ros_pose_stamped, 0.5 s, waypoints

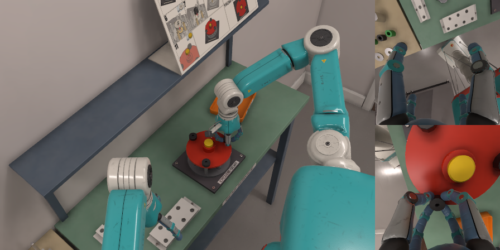R 326 -439 97, -1 0 -100, 26 -97 0, 22, tips 0 -17 123, 17 0 123, 0 18 123, -18 0 123. L 419 17 322, 0 0 -100, 0 -100 0, 126, tips 0 73 123, 73 0 123, 0 -73 123, -73 0 123. Camera 197 328 1100, 21 -61 -77, -96 -27 -5
right_pose: {position: {x: 0.3264, y: -0.4391, z: 0.0969}, orientation: {x: -0.991, y: -0.132, z: 0.003, w: 0.001}}
right_gripper: {position: 0.0215}
right_thumb: {thumb_x: 0.0000, thumb_y: -0.0171, thumb_z: 0.1229}
right_index: {index_x: 0.0171, index_y: 0.0000, index_z: 0.1225}
right_middle: {middle_x: 0.0000, middle_y: 0.0179, middle_z: 0.1229}
right_ring: {ring_x: -0.0180, ring_y: 0.0000, ring_z: 0.1230}
left_pose: {position: {x: 0.4189, y: 0.0168, z: 0.3224}, orientation: {x: 1.000, y: 0.000, z: -0.001, w: 0.000}}
left_gripper: {position: 0.1261}
left_thumb: {thumb_x: 0.0000, thumb_y: 0.0727, thumb_z: 0.1231}
left_index: {index_x: 0.0728, index_y: 0.0000, index_z: 0.1231}
left_middle: {middle_x: 0.0000, middle_y: -0.0728, middle_z: 0.1231}
left_ring: {ring_x: -0.0728, ring_y: 0.0000, ring_z: 0.1231}

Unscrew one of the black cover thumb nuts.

right_pose: {position: {x: 0.3256, y: -0.4394, z: 0.0977}, orientation: {x: -0.781, y: -0.625, z: 0.003, w: 0.001}}
right_gripper: {position: 0.0066}
right_thumb: {thumb_x: 0.0000, thumb_y: -0.0015, thumb_z: 0.1145}
right_index: {index_x: -0.0037, index_y: 0.0000, index_z: 0.1107}
right_middle: {middle_x: 0.0000, middle_y: -0.0041, middle_z: 0.1109}
right_ring: {ring_x: 0.0048, ring_y: 0.0000, ring_z: 0.1101}
left_pose: {position: {x: 0.4187, y: 0.0170, z: 0.3225}, orientation: {x: 1.000, y: 0.000, z: -0.001, w: 0.000}}
